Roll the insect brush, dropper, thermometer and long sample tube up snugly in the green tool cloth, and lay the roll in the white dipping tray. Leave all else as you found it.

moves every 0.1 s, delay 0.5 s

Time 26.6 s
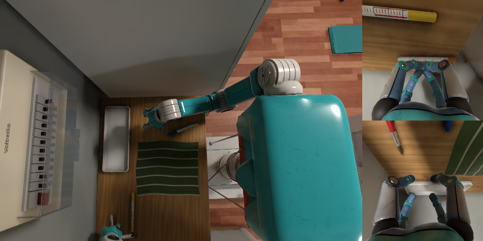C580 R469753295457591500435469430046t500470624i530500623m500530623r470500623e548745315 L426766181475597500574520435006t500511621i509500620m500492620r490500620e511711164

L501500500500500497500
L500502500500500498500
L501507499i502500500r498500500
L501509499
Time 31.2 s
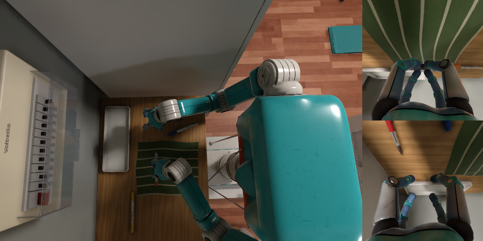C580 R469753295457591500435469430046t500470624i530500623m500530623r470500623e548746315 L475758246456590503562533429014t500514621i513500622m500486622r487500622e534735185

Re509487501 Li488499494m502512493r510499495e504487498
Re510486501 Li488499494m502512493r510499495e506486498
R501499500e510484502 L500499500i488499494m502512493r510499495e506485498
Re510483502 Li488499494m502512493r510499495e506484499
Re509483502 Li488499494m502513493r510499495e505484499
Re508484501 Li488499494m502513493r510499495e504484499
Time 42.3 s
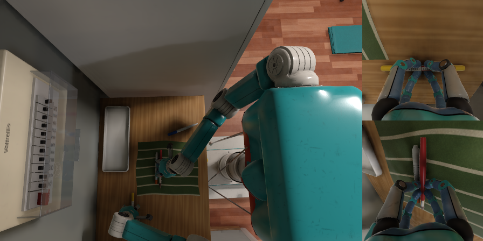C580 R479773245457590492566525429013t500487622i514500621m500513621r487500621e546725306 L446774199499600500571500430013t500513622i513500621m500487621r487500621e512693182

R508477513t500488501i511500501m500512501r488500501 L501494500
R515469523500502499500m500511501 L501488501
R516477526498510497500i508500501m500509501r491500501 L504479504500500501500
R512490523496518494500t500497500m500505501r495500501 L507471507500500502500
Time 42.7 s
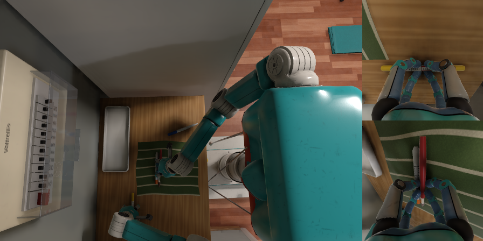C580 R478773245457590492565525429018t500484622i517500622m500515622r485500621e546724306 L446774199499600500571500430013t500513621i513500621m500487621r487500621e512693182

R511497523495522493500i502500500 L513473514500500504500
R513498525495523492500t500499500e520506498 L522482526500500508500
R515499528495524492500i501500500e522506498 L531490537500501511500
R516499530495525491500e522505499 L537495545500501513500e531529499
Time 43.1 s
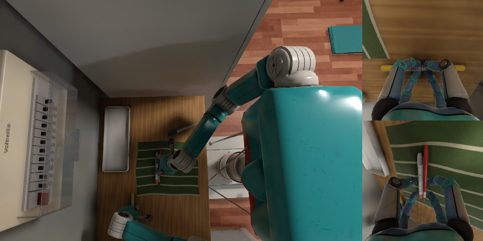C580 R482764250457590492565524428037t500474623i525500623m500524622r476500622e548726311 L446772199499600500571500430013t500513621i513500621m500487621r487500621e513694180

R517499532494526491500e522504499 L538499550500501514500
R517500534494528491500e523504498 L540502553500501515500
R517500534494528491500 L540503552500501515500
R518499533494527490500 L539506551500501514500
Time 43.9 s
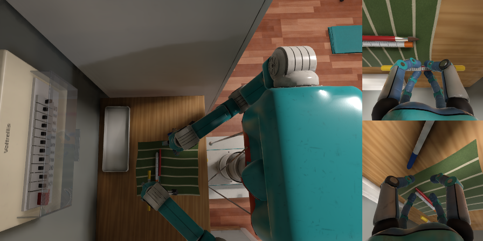C580 R495762274477597500505501400045t500470623i529500623m500529623r471500623e566730311 L468762226472596500567520429013t500513621i513500621m500487621r487500621e534716174

R501499502500503499500 L499511499t500489494i486501492m501513493r512501494
R500498500 L500504500t500497498i496500498m500504498r504500498
L501498500t500501500i501500500m500499500r499500500
L501496500t500502500i502500500m500498500r498500500
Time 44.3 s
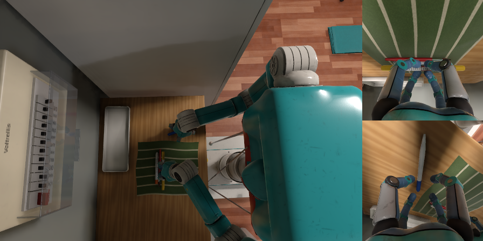C580 R503762287489599497467494406045t500470623i529500623m500529623r471500623e573731310 L482766244456590500563531429013t500513621i514500621m500487621r487500621e544722182

L500496499t500503500i503500500m500497500r497500500
Lt500504500i504500500m500496500r496500500
Lt500509500i509500500m500491500r491500500
Lt500509501i509500501m500491501r491500501
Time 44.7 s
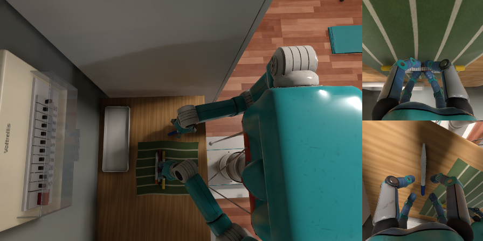C580 R504763289492600497459494409045t500470623i529500623m500529623r471500623e574731310 L482772244455589500562531429014t500514622i514500621m500486622r486500621e545722182

Lt500505501i506500501
Lm500497501r497500501
hold
hold
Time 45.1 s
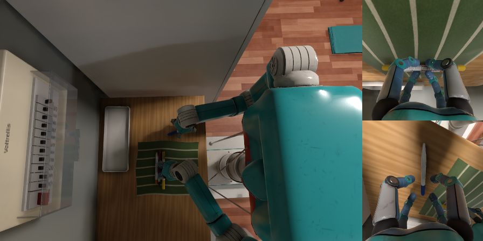C580 R504763289492600497460494409045t500470623i529500623m500529623r471500623e574731310 L482771244455589500562531428021t500518622i518500622m500483622r483500622e545722182

R500508499 L501495500
R500521497500502500500 L501491499t500502500i502500500m500498500r498500500
R501524497 L495482495t500503500i503500500m500497500r497500500
R501519499 L487471490t500503500
R501514500 L474472481500500496500
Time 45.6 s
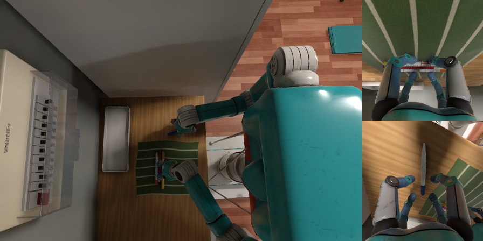C580 R504763289492600497460494409045t500470623i529500623m500529623r471500623e574731310 L482771244455589500562531428037t500525623i525500623m500474623r475500623e545722182

R501509500t500501500i499500500m500498500r502500500 L461481472500500491500
R501504500t500510500i490500500m500490500r510500500 L452490466500500488500
R500501500t500512500i488500500m500488500r512500500 L450496466500500487500
Rt500512500i488500500m500487500r512500500 L457497471500500489500
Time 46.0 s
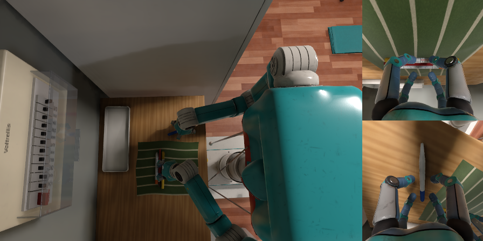C580 R504770288492600497458494409045t500470623i529500623m500529623r471500623e576731309 L481767243455589500562531428040t500527623i527500623m500473623r473500623e544722181

Rt500503500i497500500m500496499r503500499 L467497478500500492500
Rt500508496i488500495m500487494r513500494 L480497486500500495500
Rt500514493i480500490m500479489r521500489
Rt500516491i478500487m500477486r524500486
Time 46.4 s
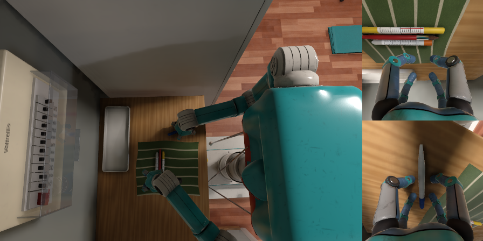C580 R504774288492600497458494409041t500473623i528500623m500527623r473500623e577731310 L465759232466594500566524428043t500529623i528500623m500472623r472500623e533715178

Rt500514493i481500489r522500488
Rm500479487
R500495500
R500490500r521500487
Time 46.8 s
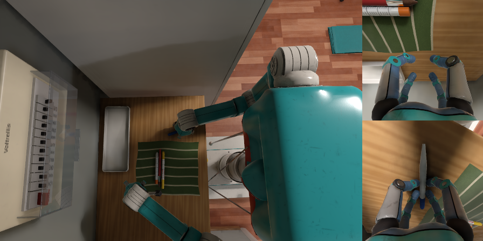C580 R504775288492600497458494409019t500483622i517500622m500516622r483500622e577731310 L451759223478598500568515428044t500529623i528500623m500472623r472500623e521705180

R498479495500498501500e496500495
R497467489501494502500e491499493
R495470482503488504500
R492482477504481506500
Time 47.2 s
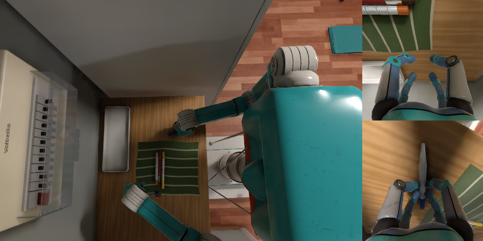C580 R504775288492600497458494409015t500486621i514500621m500514622r486500622e577731310 L451759223479598500568515428044t500529623i528500623m500472623r472500623e521705180

R491492472505477507500 L500498500
R490498468506475508500
R490501466506474509500
R490501466505474509500
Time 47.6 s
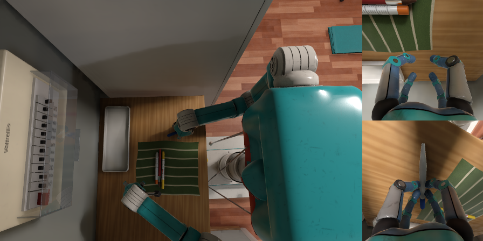C580 R503767286490600497462494408015t500486622i514500621m500514622r486500622e575731308 L451759223478598500568515428044t500529623i528500623m500472623r472500623e521705180

R491501467505474509500
R492501466506474509500
R491502466506474509500e483496496
R490503467505474509500
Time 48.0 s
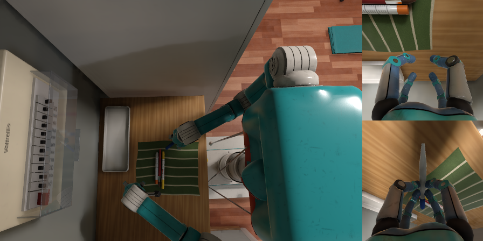C580 R498763275481598500493499400014t500486622i514500621m500514622r486500622e568730310 L450759223478598500568515428044t500529623i528500623m500472623r472500623e521705180

R490504469505475508500
R490505473505477508500
R492508481503485505500
R494514490501493502500
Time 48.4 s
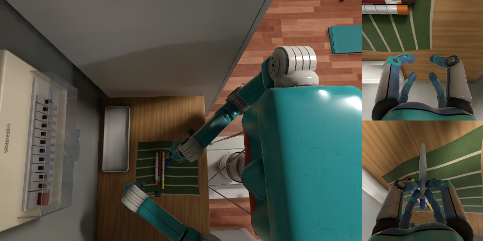C580 R494764260468595499532510406014t500486621i514500621m500514622r486500622e560729310 L450759223478598500568515428044t500529623i528500623m500472623r472500623e521705180

R497514496
R498511500t500512494i484501491m500481489r520500488
R499506501t500505498i492500497m500491496r509500496
R500500501t500499500i501500500m500501500r499500500
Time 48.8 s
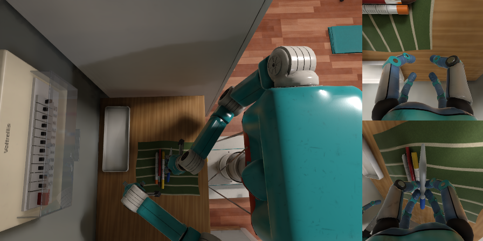C580 R488766247458591494562523425014t500486621i514500621m500514622r486500622e552727309 L450759223478598500568515428044t500529623i528500623m500472623r472500623e521704180

R500496500t500498500i502500500m500502500r498500500
R500495500t500497500i503500500m500502500r498500500
Rt500497500i503500500m500503500r497500500
Rt500493500i508500500m500508500r492500500
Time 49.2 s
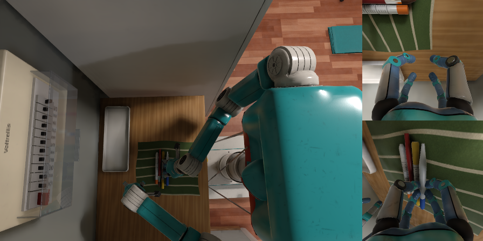C580 R486773244457590492566525429014t500486622i514500621m500514622r486500622e550726308 L450759223478598500568515428044t500529623i528500623m500472623r472500623e521705180

R501498500t500492500i508500501m500510500r490500500
Rt500494501m500507501r493500501
Ri503500501
hold
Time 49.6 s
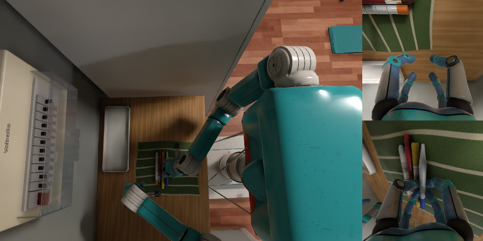C580 R486772244457590492566525429020t500483622i517500622m500517622r483500622e550726308 L450759223478598500568515428044t500529623i528500623m500472623r472500623e521704180

R501495500
R500490500t500498500i502500500m500501500r499500500
R493480505t500497500i503500500m500503500r497500500
R482470511
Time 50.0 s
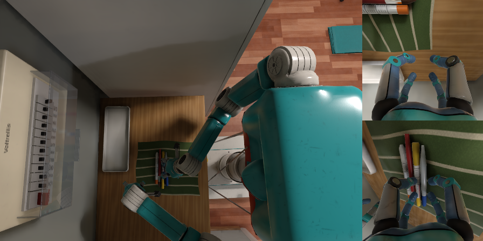C580 R486772244457590492566525429036t500475622i524500622m500525622r475500623e550726308 L450759223478598500568515428044t500529623i528500623m500472623r472500623e521704180

R468473520501503496500m500502500r498500500
R455484529503507491500
R449494534504509488500
R448497535503510487500e461476493
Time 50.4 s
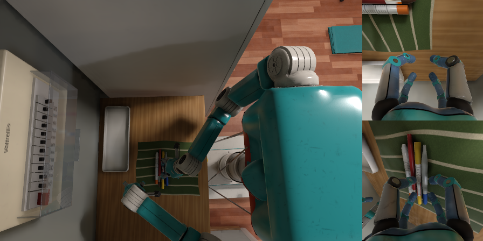C580 R486770245457590492566525429039t500474623i526500623m500526623r474500623e550726308 L450759223478598500568515428044t500529623i528500623m500472623r472500623e521705180

R456497531502509489500
R466498523502506491500
R480498515502503495500
R493498506
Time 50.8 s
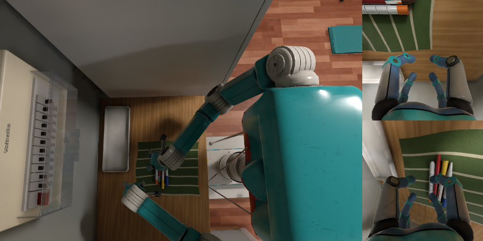C580 R470761255465593497563521425044t500472623i528500623m500529623r471500623e540722310 L450759223478598500568515428044t500529623i528500623m500472623r472500623e521705180

hold
hold
R499512499500501500500 L501514502
R498525499 L501529504500501500500
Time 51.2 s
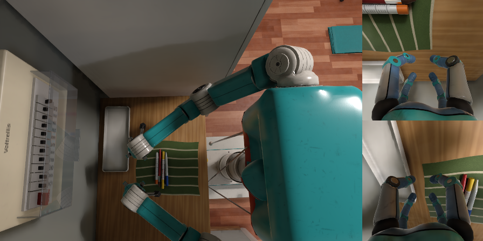C580 R453761267480598503557514419044t500472623i528500623m500529623r471500623e525712307 L450759223478598500568515428044t500529623i528500623m500472623r472500623e521705180

R498525499 L502529504
R499517500 L501520502
R500512500 L502514500
R501509500t500504500i497500500m500496500r505500500 L502509500t500496500i497500500m500504500r504500500
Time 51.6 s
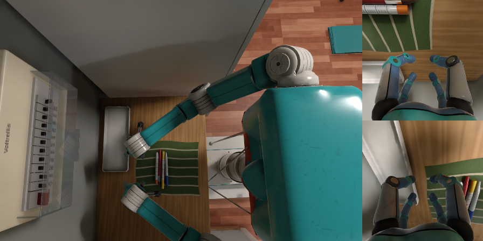C580 R453762268480598503557514419044t500472623i528500623m500529623r471500623e523710307 L450759223478598500568515428044t500529623i528500623m500472623r472500623e521705180

R501504499t500505500i496500500m500495500r506500500 L502504500t500495500i496500500m500505500
R502501499t500505500i496500500 L502503501r505500500
Rt500505500i496500501m500496501r506500500 L502503501t500496500i496500500m500505500r505500500
R502501500t500505500i496500501m500496501r506500500 L502502502t500497501i497500501m500505500r505500500
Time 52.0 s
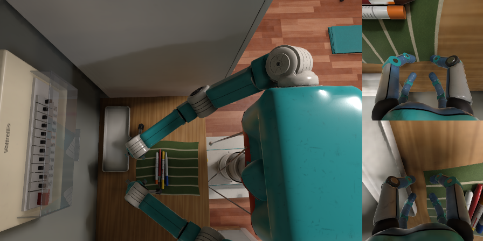C580 R452772268481598503556514418044t500472623i528500623m500529623r471500623e523709304 L451772224479598500568515428044t500529623i528500623m500471623r472500623e522704184

R502502499t500505500i496500500m500495500r506500500 L503502502t500497501i497500501m500505500r505500500
R502502498t500505500i495500500m500494500r506500500 L503502502t500497501i497500501m500505500r505500500
R502502499t500505500i495500500m500495500r506500500 L503503502t500496501i497500501m500505500r505500500
R502501499t500505500i496500500m500495500r506500499 L504503502t500496501i497500501m500505500r505500500
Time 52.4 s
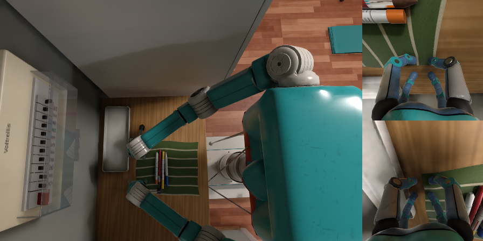C580 R452774267480598503556514418034t500477623i524500623m500524623r476500623e523709303 L451773224478598500567515428034t500523622i525500622m500476623r476500623e522704185

R503501498t500505500i496500500m500495500r506500499 L504503502t500496501i497500501m500505500r505500500
R503501498t500505500i496500500m500495500r506500500 L503503501t500496501i497500501m500505500r505500500
R503501498t500505500i496500500m500496500r505500500 L503503501t500496501i497500501m500505500r505500500
R502501498t500505500i496500501m500496501r505500500 L504503502t500496501i497500501m500506500r505500500
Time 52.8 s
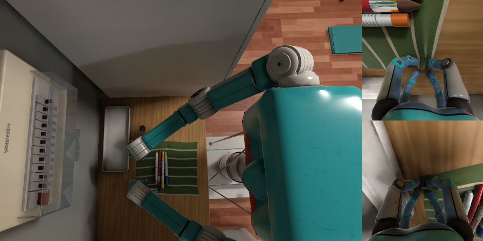C580 R453774266480598503556514418023t500483623i519500623m500519623r483500624e523709303 L452773225478598500567515428023t500517623i520500622m500481623r481500623e522705185

R502501498t500505500i496500501m500496501r506500500 L504502502t500496501i497500501m500506500r505500500
R503501499t500505500i496500501m500496501r506500500 L503502502t500496501i497500501m500506500r506500500
R503502499t500507499i495500500m500495500r508500501 L503503502t500495500i496500500m500507499r506500499
R503502499t500508499i494500500m500494500r510500500 L504504503t500500499i495500500m500509501r508500499
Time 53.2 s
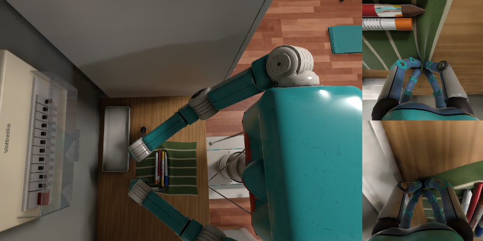C580 R453774265480598503556514418011t500489623i514500623m500514623r489500623e523710302 L453773226478598500567515428010t500510623i514500622m500487623r487500623e523705186

Rt500504498i498500499m500497499r510500498 Li496500500m500510500r510500501
Rt500509495i491500495m500491495r514500494 Lt500500499i499500500m500507499r510500500
Rt500513493i485500492m500485492r520500491 Lt500496498i496500498m500508496r512500496
R502503500t500516492i482500490m500482490r523500488 Lt500492497i490500495m500514492r514500490
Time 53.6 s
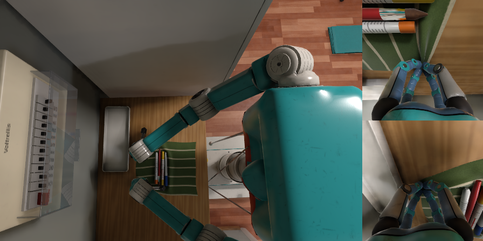C580 R454774264480598503556514418004t500492625i510500624m500509624r492500626e524710302 L454773227478598500567515428002t500506624i511500623m500491625r490500625e523706186

Lt500489494i486500492m500519488r519500486
R502502500t500512493 L502504499t500488493i484500491m500520487r521500485
R503499501 L503501499m500520488
R504496501 L504498499r520500487
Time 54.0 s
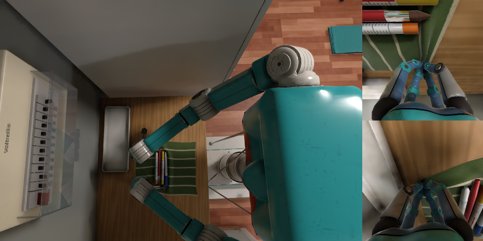C580 R454774264480598503556514418002t500493625i510500624m500509624r495500627e524710302 L454773228477597500567516428001t500508624i511500624m500494628r491500629e524706186

R504490501 L505492499
R505484500t500510494i486500493m500487493r517500492 L505487499m500519489
R507483500t500508496i490500495m500490495r513500494 L507484499t500490495i487500493m500517491r518500490
R508485501 L508484500t500492496i491500495m500512494r514500493
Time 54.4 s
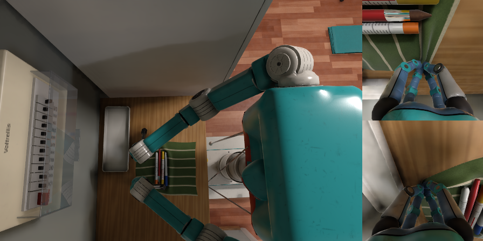C580 R454774263480598503556514418000t500496625i509500624m500508624r496500627e524710302 L454773228478597500567516428000t500507624i510500624m500495627r491500626e524706186

R505491501 L506490500t500493497i492500496m500511495r512500494
R502496500
R501498500 L500498500
hold
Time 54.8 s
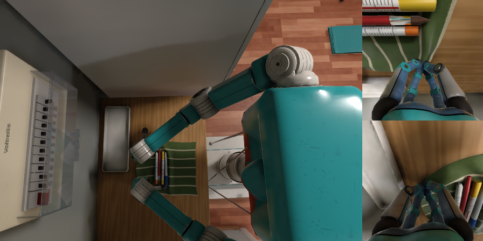C580 R456770264480598503556514418000t500495625i509500625m500508625r495500627e525711303 L456770227478598500567515428000t500507624i510500624m500495626r491500626e525708184

R501498500
hold
hold
R510496500499500498500 L509494500500500498500
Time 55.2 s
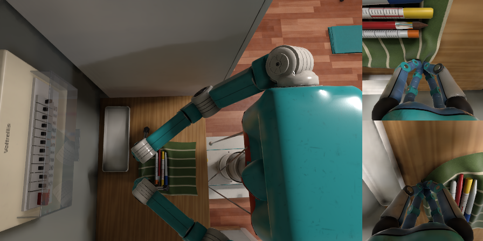C580 R458767264480598503556514418001t500494625i509500625m500509625r495500627e526713305 L458767227479598500568515428000t500507624i510500624m500495627r491500626e526709182

R520493501498500497500 L518490499500500497500
R529492500498500499500 L528489499500500499500
R534493499498500503500 L533491499500500503500e521518482
R535495499499500510500 L533495500500500509500i491500495m500512494r513500493
R532497500500500515500t500509495i489500494r514500493e540522515 L531499500500500514500t500492496i490500495m500514493r514500492
R529502500500500515500i490500495r514500494 L529503501500500515500t500493496i491500495m500512494r513500493
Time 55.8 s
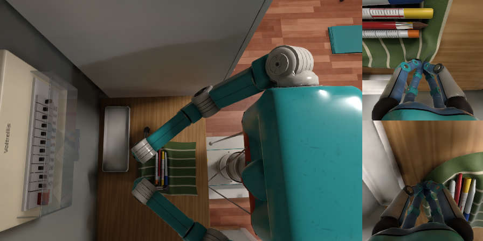C580 R459767264482598503556513418001t500494625i509500625m500509625r495500627e527713305 L459766228480598500568514428000t500507624i510500624m500495627r491500626e526709181

R527506501500500513500 L526507501500500513500i492500496r512500494
R523509501500500511500 L523510501500500511500
R520511501500500509500 L521511501500500509500m500511494
R517511501500500506500 L518509500500500507500
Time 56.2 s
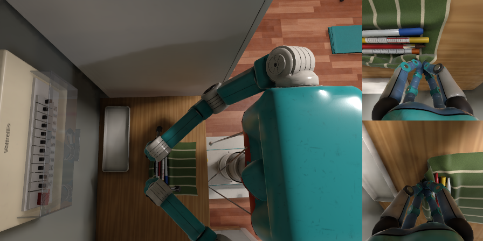C580 R472765263476597500556514418001t500494625i509500625m500509625r495500627e538721311 L471763227475597500567518428000t500507624i510500624m500495627r491500626e535717174

R513508500500500505500t500508496m500490495r513500494 L513506499500500505500
R507504500t500501498i497500497m500497497r505500498 L507503499t500500499i498500498m500503497r504500496
R502500500t500487499i510500499m500510499r489500499 L502500500t500513500i510500499m500488498r490500498
Rt500481499i518500498m500519498r479500496 Lt500520499i517500499m500475499r481500498
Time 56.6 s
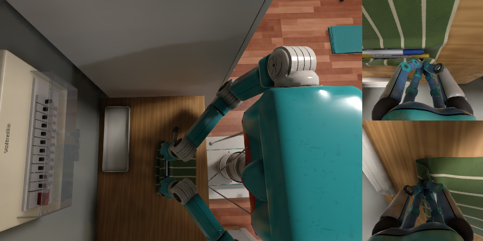C580 R483767263457590501552525418001t500495625i509500625m500509625r495500627e553727317 L482766227456590501562531428000t500507624i510500624m500495627r492500626e548724168

Rt500480499i519500500m500520500r477500496 Lt500519500i517500500m500476498r479500499
Ri513500500m500514500r481500497 Lm500484498r486500499
Lt500505500r493500500
hold
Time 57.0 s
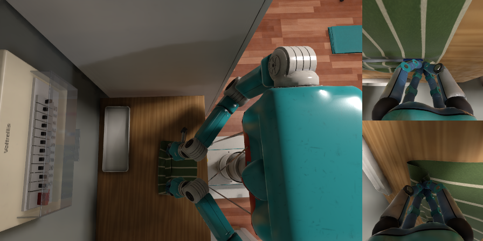C580 R488771263450587501549529418001t500494625i510500625m500509625r495500627e560729319 L488769227449586501559536428000t500507624i510500624m500495626r492500625e555726165

hold
hold
hold
L501497500
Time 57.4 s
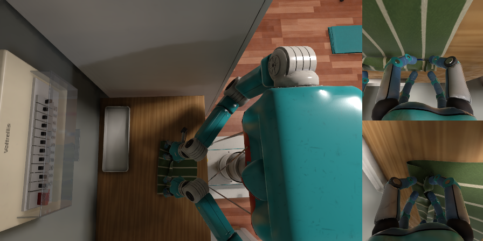C580 R488771263451587501549529418040t500473624i527500623m500526623r476500624e560729319 L488769227449586501559536428040t500527624i526500623m500474624r474500623e555726165

R501496499 L500496500
R501491499 L500492500
R500487499 L500487500
R500484500 L501483500
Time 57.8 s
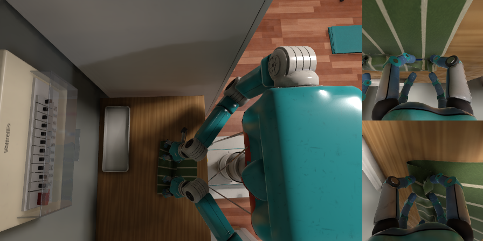C580 R488771263451587501549529418044t500472623i529500623m500529623r471500623e560729319 L488769227450586501559536428044t500529623i528500623m500472623r472500623e555726165

R500482500 L500482500
R500487500 L500487500
hold
L500498500
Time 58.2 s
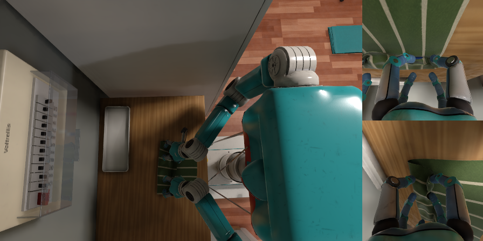C580 R489769263451587501550529418044t500472623i529500623m500529623r471500623e560729319 L488767227449586501559536428044t500529623i528500623m500471623r472500623e554726165

hold
R502498500 L502499500
R511497501500500497500 L511499500501498497500
R522497503500500493500 L523498499501496494500
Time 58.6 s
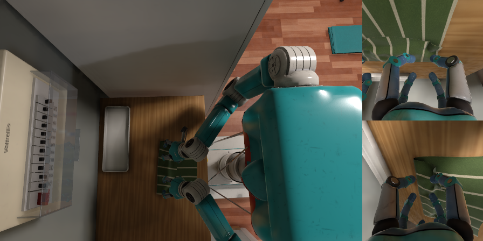C580 R488764263451587501549529418044t500472623i529500623m500529623r471500623e558729319 L488762227450586501559536428044t500529623i528500623m500471623r472500623e553726165

R534497504501500490500 L536497498501495490500
R542498505502500488500 L545497497500494488500
R546498504501501487500e523504498 L547497496501494487500
R545498504501501487500e524504496 L546498496501494487500
R538498502501500488500 L538500496501494489500
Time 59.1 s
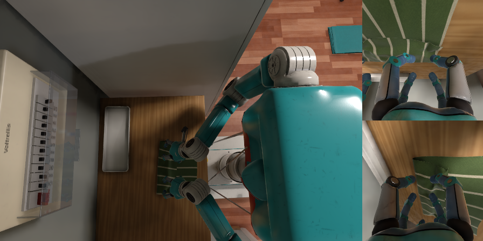C580 R490764263452588501550528418044t500472623i529500623m500529623r471500623e559729319 L489762227451587501561535429044t500529623i528500623m500471623r472500623e554726165

R528498501501500491500 L528500498500496491500
R515499500 L514499499500498495500
R505499500 L505499500
hold
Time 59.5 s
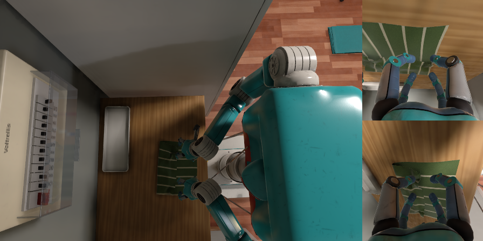C580 R507763265467595502554520418044t500472623i529500623m500529623r471500623e567730319 L507762225466594498571525435044t500529623i528500623m500471623r472500623e564729166

R500498500
hold
hold
R499506500499500493500 L499505501501500494500
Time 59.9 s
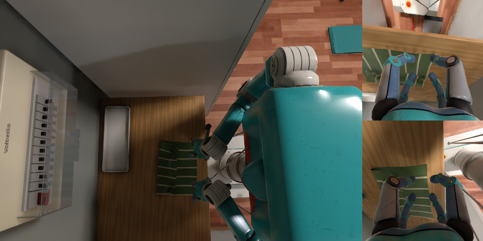C580 R520763265480598503556514418044t500472623i529500623m500529623r471500623e573731318 L519762224478598497578516439044t500529623i528500623m500471623r472500623e571730167

R498513501498500487500 L499512502502500487500
R498516501498500486500 L499515503502500486500
R499515501498500488500 L500515503502500488500
R500514501499500493500 L501514502501500493500
R501513501 L500513501
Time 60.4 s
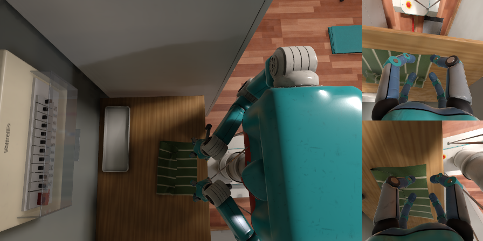C580 R520764265481598503556513418044t500472623i529500623m500529623r471500623e573731318 L520763224479598497578515439044t500529623i528500623m500471623r472500623e571730167

R501509501 L500510501
R500506500t500505500i496500500m500496500r505500500 L500507500500500500500t500495500i496500500m500503500r504500500
R499503499t500506500i495500500m500495500 L500503500t500494500i495500500m500504500r505500500
R499501499i495500500m500495500r505500500 L499502500
